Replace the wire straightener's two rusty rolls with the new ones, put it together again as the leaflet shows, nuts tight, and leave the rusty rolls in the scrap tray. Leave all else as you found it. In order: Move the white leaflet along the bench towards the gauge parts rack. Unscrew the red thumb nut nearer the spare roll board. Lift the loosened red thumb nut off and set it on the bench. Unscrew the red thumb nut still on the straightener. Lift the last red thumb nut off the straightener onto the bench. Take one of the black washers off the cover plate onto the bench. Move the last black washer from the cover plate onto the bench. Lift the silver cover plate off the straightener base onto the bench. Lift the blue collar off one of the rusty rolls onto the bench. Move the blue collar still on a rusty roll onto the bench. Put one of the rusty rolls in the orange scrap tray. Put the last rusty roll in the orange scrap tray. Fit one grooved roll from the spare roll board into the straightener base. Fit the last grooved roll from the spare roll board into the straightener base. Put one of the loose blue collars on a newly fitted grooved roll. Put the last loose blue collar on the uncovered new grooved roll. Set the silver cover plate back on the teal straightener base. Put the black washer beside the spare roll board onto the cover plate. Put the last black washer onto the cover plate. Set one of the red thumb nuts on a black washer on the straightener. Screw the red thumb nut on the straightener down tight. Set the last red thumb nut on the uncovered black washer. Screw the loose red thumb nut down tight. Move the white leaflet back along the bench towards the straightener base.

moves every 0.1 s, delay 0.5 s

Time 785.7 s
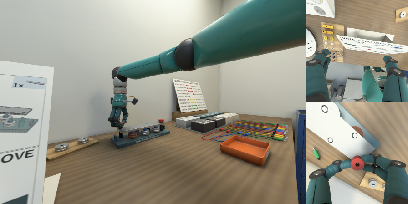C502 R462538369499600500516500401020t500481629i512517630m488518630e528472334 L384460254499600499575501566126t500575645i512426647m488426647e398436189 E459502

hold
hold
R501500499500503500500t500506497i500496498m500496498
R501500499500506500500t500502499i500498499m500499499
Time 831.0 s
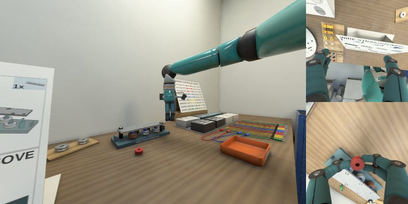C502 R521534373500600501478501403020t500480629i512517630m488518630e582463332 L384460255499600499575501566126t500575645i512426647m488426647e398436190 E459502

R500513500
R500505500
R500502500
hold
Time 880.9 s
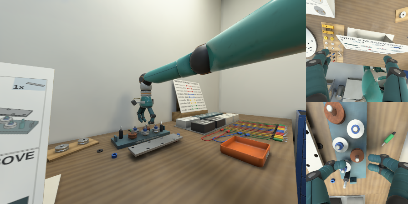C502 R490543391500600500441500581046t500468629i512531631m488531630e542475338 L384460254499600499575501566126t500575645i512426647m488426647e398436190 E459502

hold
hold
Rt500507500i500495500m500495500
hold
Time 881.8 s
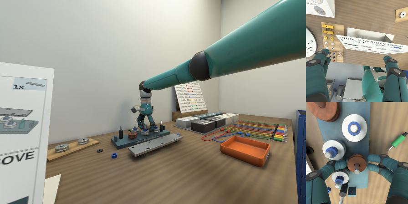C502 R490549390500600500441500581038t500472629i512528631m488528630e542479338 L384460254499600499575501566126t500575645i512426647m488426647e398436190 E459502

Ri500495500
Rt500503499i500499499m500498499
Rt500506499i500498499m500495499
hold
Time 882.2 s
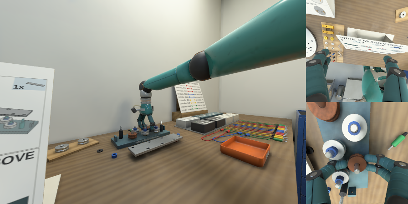C502 R490549391500600500441500581035t500471630i512523631m488523631e542479338 L384460254499600499575501566126t500575645i512426647m488426647e398436190 E459502

Rt500505499i500497499m500496499
Rt500505498i500496498m500495498
hold
R501496500t500506498i500494498m500494498
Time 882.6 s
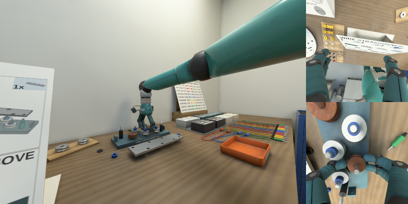C502 R490549390500600500441500581032t500472629i512521631m488523630e542479338 L384460254499600499575501566126t500575645i512426647m488426647e398436190 E459502

R501489500
R500482500m500493498
R500477500t500507497i500493497
R501474500t500506498i500494498
R503472499m500494498e504483499
R511476495500496500500t500507497i500494497m500493497
R523486487500490500500t500508497i500493497
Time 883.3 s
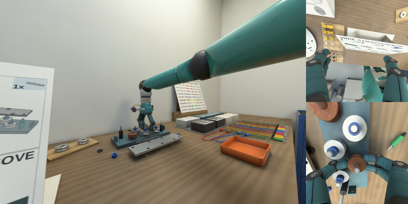C502 R490545390500600500441500581032t500473629i512521631m488523631e542477338 L384460254499600499575501566126t500575645i512426647m488426647e398436189 E459502

R536495481500485500500t500509497m500492497
R544499477499482500500
R548500475499481500500
R549500474499480500500e556488486
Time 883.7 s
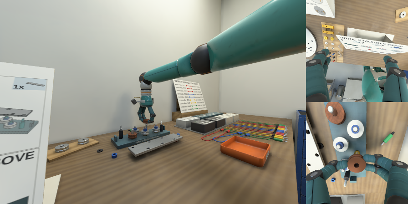C502 R491535390500600501440500580031t500473630i512521631m488522631e546470337 L384460254499600499575501566126t500575645i512426647m488426647e398436189 E459502

R549499474499479500500
R549500474499479500500
R549500475499480500500
R549500475499480500500
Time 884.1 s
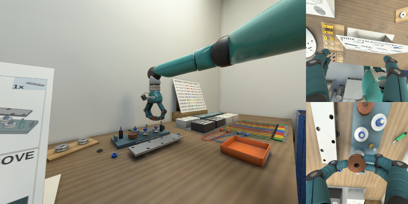C502 R507533382500600501424499564031t500473630i512521631m488522631e569466336 L384460254499600499575501566126t500575645i512426647m488426647e398436189 E459502

R548499475499480499500
R548499474499480499500
R548500474499480500500
R549500475499480500500
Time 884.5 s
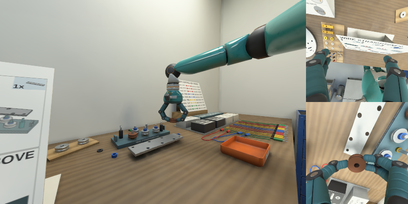C502 R528533371499600501408499538031t500473630i512521631m488522631e592462327 L384460254499600499575501566126t500575645i512426647m488426647e398436190 E459502

R549499475499480500500e532494459
R549499474499480500500
R547501475499480500500
R547504475499480499500
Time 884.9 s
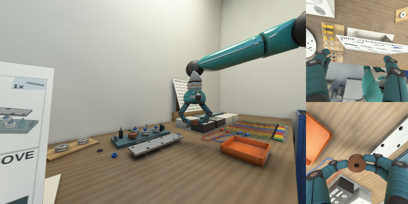C502 R552533358499600501400499505031t500473630i512521631m488522631e609458312 L384460254499600499575501566126t500575645i512426647m488426647e398436190 E459502

R540512479500484499500
R528523485500490500500e508501480
R515526492e503503494
R506521497e500502502
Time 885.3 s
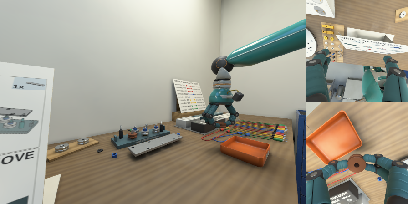C502 R570533349499600500402499479031t500473630i512521631m488522631e622455294 L384460254499600499575501566126t500575645i512426647m488426647e398436190 E459502

R502512499
R500504500500499500500
hold
hold
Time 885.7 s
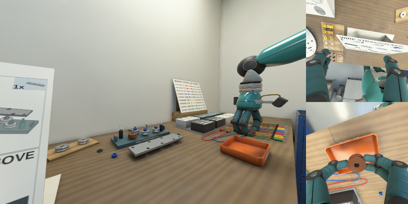C502 R585540341499600500408499460031t500473630i512521631m488522631e626455284 L384460254499600499575501566126t500575645i512426647m488426647e398436190 E459502

hold
hold
R505503501
R509508502
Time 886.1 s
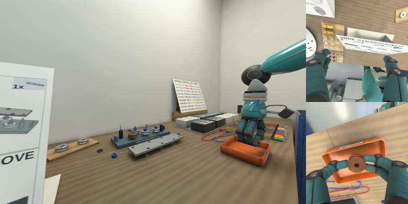C502 R586544341499600500409499459031t500473630i512521631m488522631e626455285 L384460254499600499575501566126t500575645i512426647m488426647e398436190 E459502

R507516501
R502521501
R500518500
R499510500
R499504500
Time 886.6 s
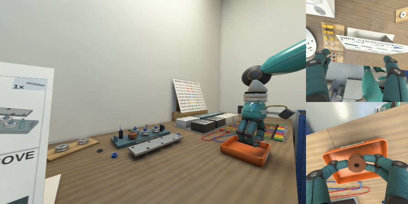C502 R588546341499600500409499459031t500473630i512521631m488522631e626455285 L384460254499600499575501566126t500575645i512426647m488426647e398436190 E459502

R500501500
hold
hold
Rt500504498i500497498m500496498
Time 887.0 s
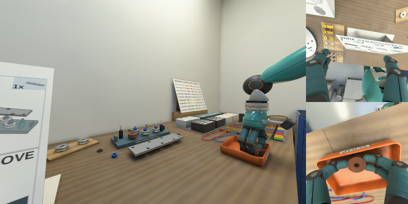C502 R588553341499600500409499459031t500473630i512521631m488522631e625455288 L384460254499600499575501566126t500575645i512426647m488426647e398436190 E459502

Rt500500501i500499500m500499500
Rt500498500i500502500m500501500
Rt500497500i500503500m500503500
Rt500496499i500504500m500504500
Rt500494500i500509500m500508500
Rt500497500m500506500
Rt500499500
R500499500t500501500
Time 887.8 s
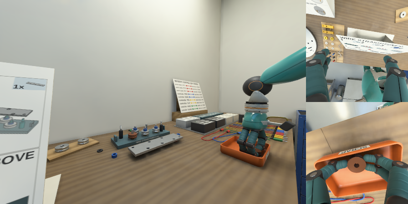C502 R588553341499600500409499459036t500470630i512523631m488525631e624455289 L384460254499600499575501566126t500575645i512426647m488426647e398436190 E459502

R500497500
R500488500
R500474500
R494463501500499500500e505500487
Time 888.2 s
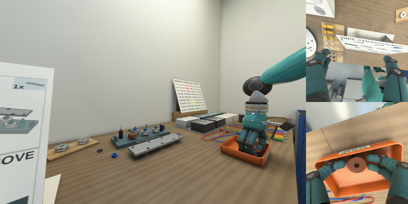C502 R588554341499600500409499459047t500467630i512531631m488531631e624455289 L384460254499600499575501566126t500575645i512426647m488426647e398436190 E459502

R485460503500497500500e502502495
R471469507500490500500e497503511
R456484511500481500500e488504530
R446495514499475500500e481504542
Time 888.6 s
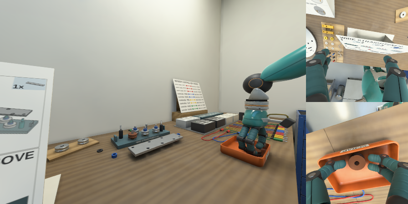C502 R588548341499600500409499459047t500468630i512531631m488531631e625455286 L384460254499600499575501566126t500575645i512426647m488426647e398436190 E459502

R443500514499473500500e476505546
R443500513500473500500
R444500513501473500500
R444501513500473500500
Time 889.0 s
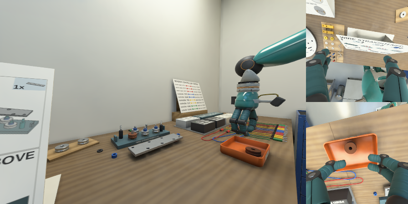C502 R577535344499600501416500446047t500468630i512531631m488531631e624456289 L384460254499600499575501566126t500575645i512426647m488426647e398436190 E459502

R444500514500473500500
R444500514500473500500
R444500513500473501500
R444500513500473501500
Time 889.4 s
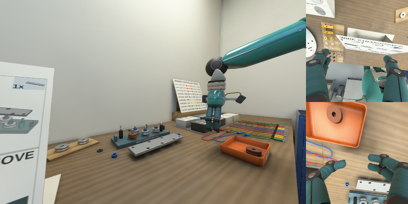C502 R549535350500600500449500414047t500468630i512531631m488531631e612458309 L384460254499600499575501566126t500575645i512426647m488426647e398436190 E459502

R444500513501473500500e451504525
R444500513501473500500
R444500513500473500500
R444500513500473500500
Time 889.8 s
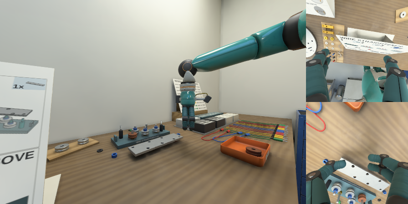C502 R525535356500600499487499401047t500468630i512531631m488531631e594461325 L384460254499600499575501566126t500575645i512426647m488426647e398436190 E459502

R444500513500473501500
R448500512501475501500
R453500511501478500500e452506501
R465502508501483500500e462504499
